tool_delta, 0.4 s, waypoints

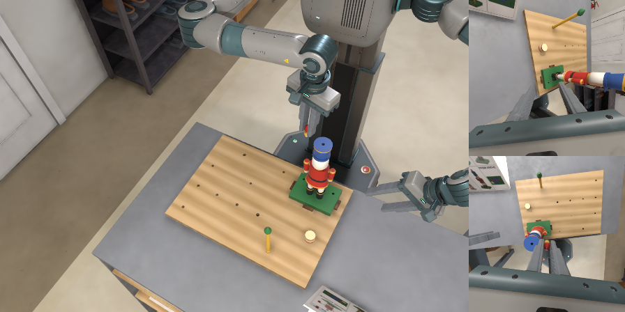R 131 885 699, -2 100 0, -70 -2 71, 16. L 329 1058 567, -55 77 33, -66 -64 39, 61. Base. Camera 2101, -6 82 57, 100 7 0

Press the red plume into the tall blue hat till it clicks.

R478457505501499500484 L500500500 B500500500
